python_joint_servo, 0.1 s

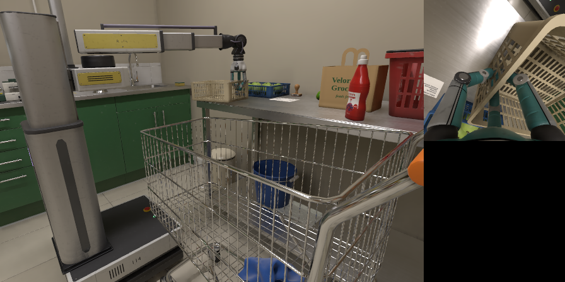R joints 22 133 133 0 -90 -119, 707 -262 977, 0 0 -100, -13 99 0, 0, tips 0 -10 145, 5 3 145, -5 3 145. Torso joints 743. Camera -302 -1211 1112, 61 73 -31, 76 -65 -3
arm.servo_j([0.379, 0.133, 0.133, -0.001, -1.568, -2.077])
arm.gripper.move(0.000)
arm.move_thumb(0.000, -0.010, 0.145)
arm.move_index(0.005, 0.003, 0.145)
arm.move_middle(-0.005, 0.003, 0.145)
torso.move(0.743)

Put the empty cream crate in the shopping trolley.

arm.gripper.move(0.044)
arm.move_thumb(0.000, 0.020, 0.123)
arm.move_index(-0.031, -0.017, 0.107)
arm.move_middle(0.030, -0.017, 0.108)
torso.move(0.747)
